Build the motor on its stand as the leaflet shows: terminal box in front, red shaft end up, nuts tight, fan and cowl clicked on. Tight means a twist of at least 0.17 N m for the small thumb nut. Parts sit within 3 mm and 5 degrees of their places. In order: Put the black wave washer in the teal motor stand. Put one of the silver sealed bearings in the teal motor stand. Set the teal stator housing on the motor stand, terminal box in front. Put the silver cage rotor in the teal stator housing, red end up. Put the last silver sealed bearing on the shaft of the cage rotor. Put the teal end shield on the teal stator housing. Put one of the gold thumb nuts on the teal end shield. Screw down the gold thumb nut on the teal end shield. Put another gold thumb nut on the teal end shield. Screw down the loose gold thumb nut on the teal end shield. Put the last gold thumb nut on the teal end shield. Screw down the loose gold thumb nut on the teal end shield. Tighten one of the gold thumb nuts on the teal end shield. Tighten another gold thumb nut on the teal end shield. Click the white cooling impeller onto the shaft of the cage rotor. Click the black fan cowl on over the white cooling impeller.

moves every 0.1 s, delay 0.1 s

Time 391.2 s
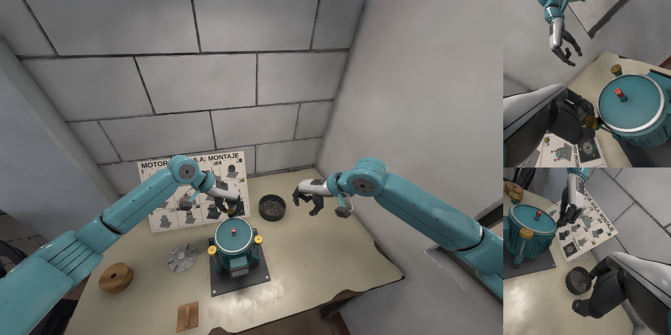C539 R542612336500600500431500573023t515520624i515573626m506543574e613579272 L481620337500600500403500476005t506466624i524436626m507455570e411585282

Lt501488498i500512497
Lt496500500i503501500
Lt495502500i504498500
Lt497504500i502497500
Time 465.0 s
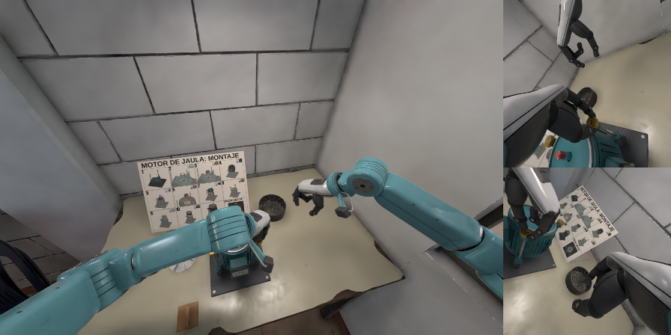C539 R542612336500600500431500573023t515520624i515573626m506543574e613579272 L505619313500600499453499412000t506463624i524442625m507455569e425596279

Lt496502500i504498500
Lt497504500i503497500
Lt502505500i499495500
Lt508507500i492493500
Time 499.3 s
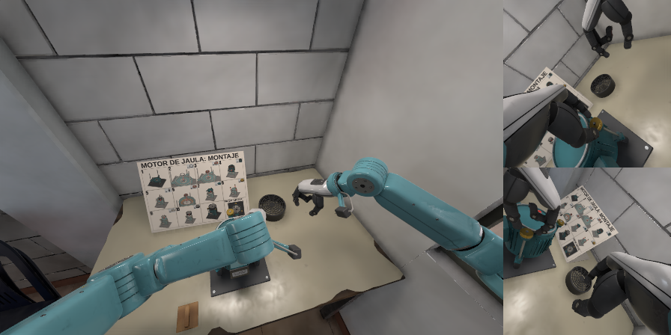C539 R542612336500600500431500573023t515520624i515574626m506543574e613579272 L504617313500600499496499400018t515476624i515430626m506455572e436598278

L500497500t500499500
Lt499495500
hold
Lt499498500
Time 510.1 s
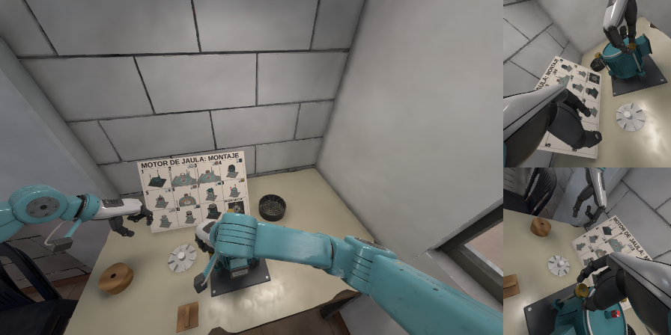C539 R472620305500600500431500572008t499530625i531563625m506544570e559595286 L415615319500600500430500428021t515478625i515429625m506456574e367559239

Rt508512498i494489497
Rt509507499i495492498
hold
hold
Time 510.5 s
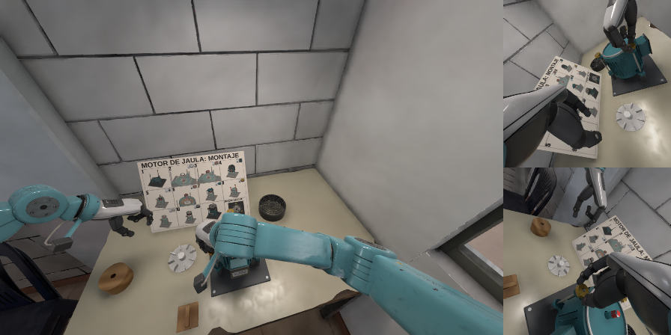C539 R472620305500600500431500572001t503535624i528558625m506544570e559595286 L415615319500600500430500428021t515478625i515429625m506456574e367559239

Ri496493498
hold
Rt507506499
Ri496493497
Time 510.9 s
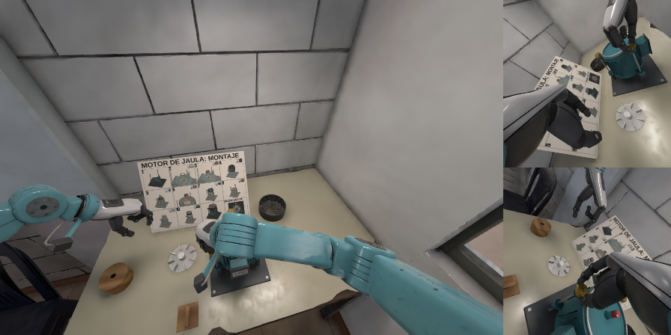C539 R472620305500600500431500572003t504534624i527560625m506544570e559595287 L415615319500600500430500428021t515478625i515429625m506456574e367559239

hold
hold
Rt504510498i497491497
Rt501505499i499495498
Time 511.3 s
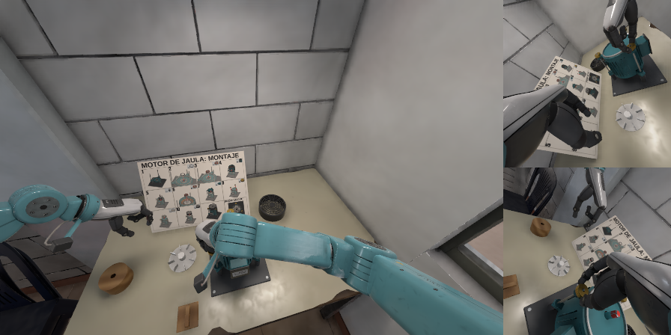C539 R472620305500600500431500572004t505533625i526561625m506544570e559595287 L415616319500600500430500428021t515478625i515429625m506456574e367559239

Rt497499500i502501500
Rt496497500i504503500
Rt499496500i501505500
Rt504494500i495506500
Rt510494500i490506500
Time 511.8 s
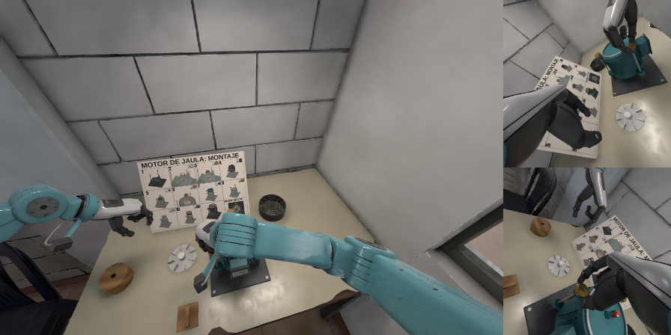C539 R472620305500600500431500573008t502531624i528563625m506544570e559595286 L415615319500600500430500428021t515478625i515429625m506456574e367559239

Rt512495500i489504500
Rt499501500i501499500
Rt502500500i498500500m500500503
Rt504499500i497500500m500500504
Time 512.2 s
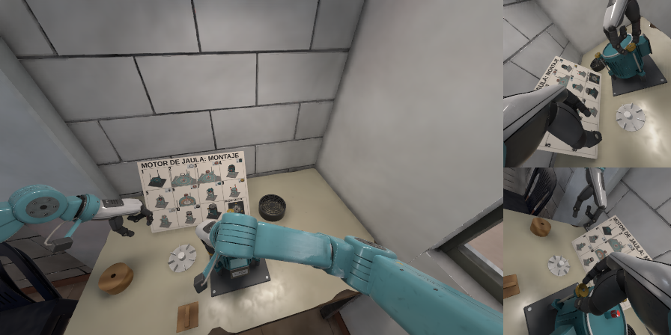C539 R472620305500600500431500573016t512525625i519569625m506544570e559595286 L415615319500600500430500428021t515478625i515429625m506456574e367559239

Rt506504500i495503500
Rt503507500i497497500m500500502
Rt501506500
Rt500500499i499495500
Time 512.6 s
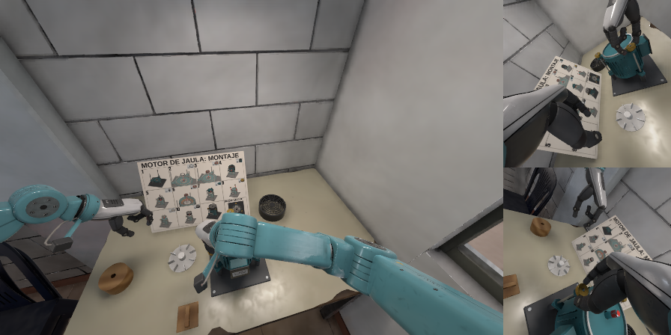C539 R472620305500600500431500573013t515528625i516569625m506544574e559595286 L415615319500600500430500428021t515478625i515429625m506456574e367559239

Ri500495500
Rt500504499i500498500
Rt501509499i501496499m500500499
Rt501511498i501495498m500500497
Ri501494498
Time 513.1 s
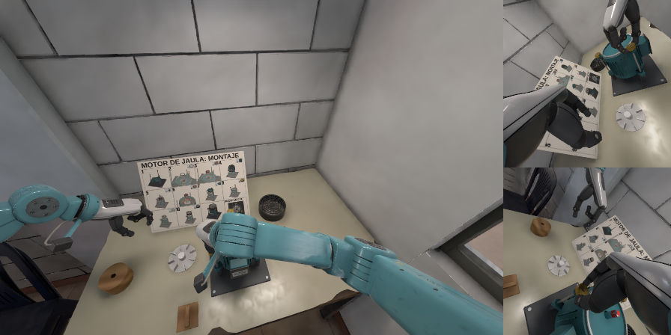C539 R472620305500600500431500573010t515530625i515565626m506544574e559595287 L415615319500600500430500428021t515478625i515429625m506456574e367559239

Rm500500497
Ri501493499m500500497
Rt501510497i501492498m500500497
Rt501511497i501491498m500500497
Rm500500497
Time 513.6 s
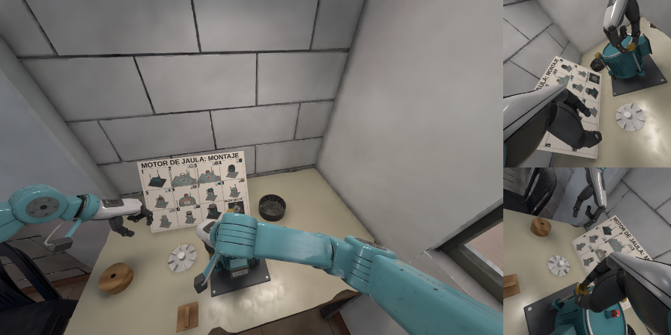C539 R472620305500600500431500573009t515530624i515565625m506544569e559595287 L415615319500600500430500428021t515478625i515429625m506456574e367559239

Rm500500497
Rm500500497
hold
Rm500501497
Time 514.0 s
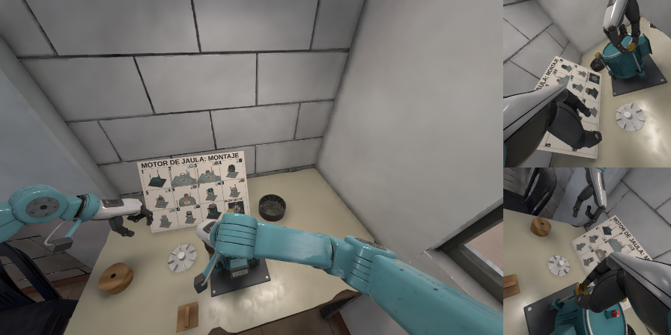C539 R472620305500600500431500573009t515530624i515565625m507544565e559595287 L415615319500600500430500428021t515478625i515429625m506456574e367559239

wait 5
Rt501507498i501493498m500500501
Rt500498500i500502500m500500502
Rt499495500i501505500m500500503
Rt495497500i505504500
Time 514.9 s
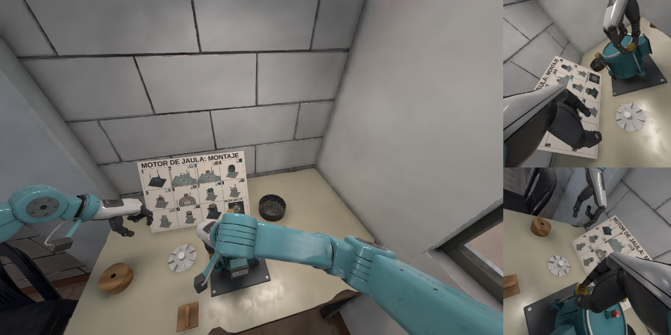C539 R472620305500600500431500573011t515529624i515565625m507545563e559595287 L415615319500600500430500428021t515478625i515429625m506456574e367559239

Rt489501500i510500500m500500502
Rt486506500i513495500m500500502
Rt488507500i511493500
Rt496508500i505492500m500500502
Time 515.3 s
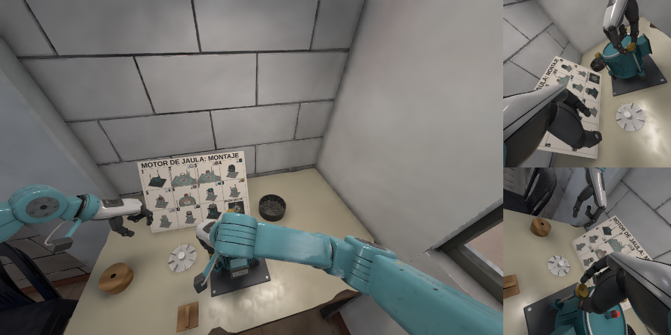C539 R472620305500600500431500573013t504528625i525567625m507545566e559595287 L415615319500600500430500428021t515478625i515429625m506456574e367559239

Rt504510499i498490498
Rt508512498i494489497
Rt509507499
Ri495494498
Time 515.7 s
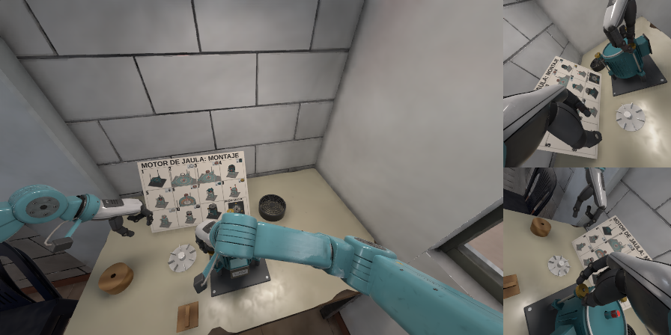C539 R472620305500600500431500573001t502536625i529558625m507545568e559595287 L415616319500600500430500428021t515478625i515429625m506456574e367559239

Rt508506499
Rt508506499i495494498m500500501
Rt509507498i495494497
Rt510507498i495494497
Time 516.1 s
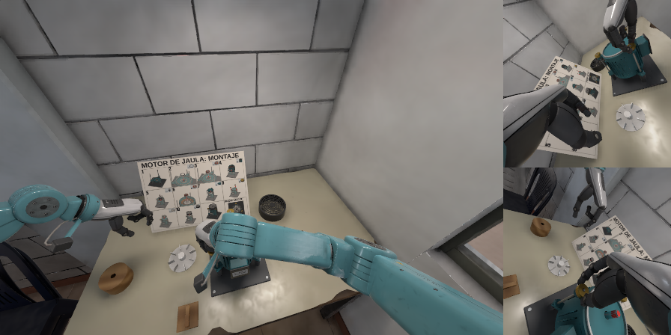C539 R472620305500600500431500572003t504534625i526560625m507545568e559595287 L415615319500600500430500428021t515478625i515429625m506456574e367559239

Rt510508498i495493497
Rt509509498i495492498
Rt509510497
Rt503500500i498501500
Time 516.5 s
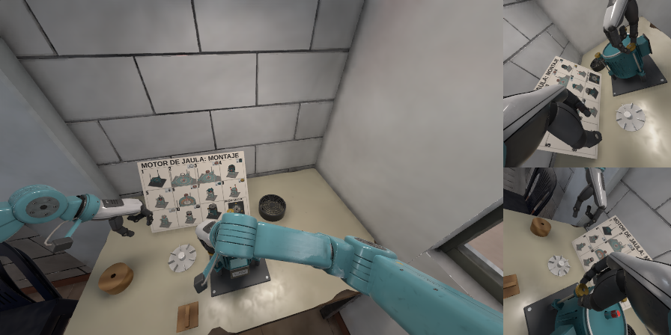C539 R472620305500600500431500572008t509531625i521563625m507545569e559595286 L415615319500600500430500428021t515478625i515429625m506456574e367559239

Rt501497499i500504499
Rt499496499i500505499
Rt497498500i503503500
Rt493500500i507500500
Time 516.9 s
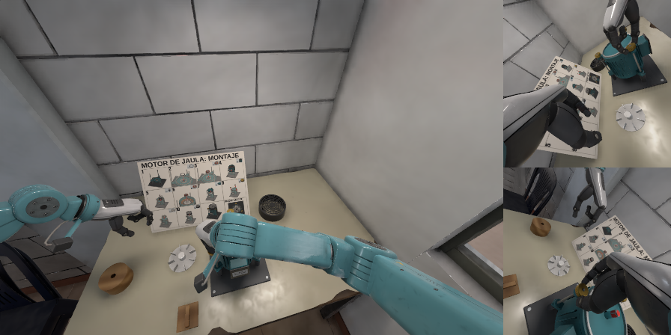C539 R472620305500600500431500572013t511528624i519567625m507545569e559595286 L415615319500600500430500428021t515478625i515429625m506456574e367559239

Rt490504500i510496500
Rt490507500i510493500
Rt495508500i505493500
Rt502509499i499492499
